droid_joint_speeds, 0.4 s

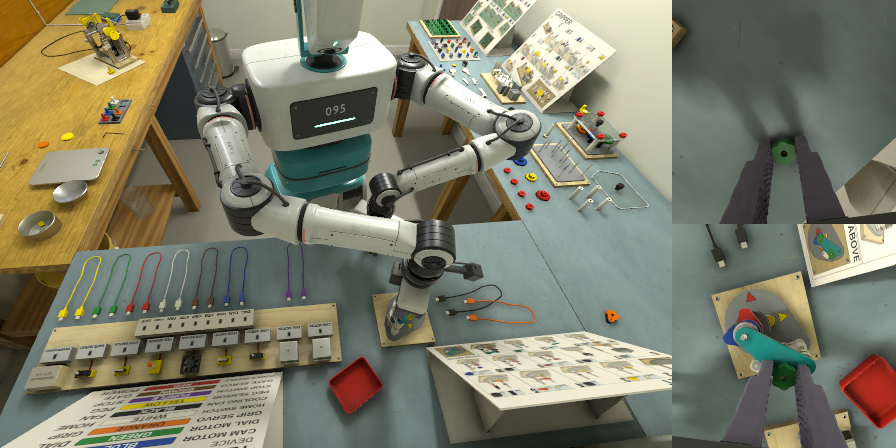R joints 94 2 -92 60 -86 91 6, 536 12 136, 0 0 -100, 79 -62 0, 23. L joints 92 22 -112 121 80 -71 46, 315 61 15, 0 0 -100, -81 -59 0, 23. Torso joints 367. Base. Camera 709 -224 782, -54 23 -81, 36 93 2

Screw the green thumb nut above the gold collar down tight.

[0.07, 0.01, -0.12, 0.01, 0.12, -0.07, 2.04, 1.00, 0.00, 0.00, 0.00, 0.00, 0.00, 0.00, 0.00, 1.00, -0.002, 0.000, 0.000, 0.000]
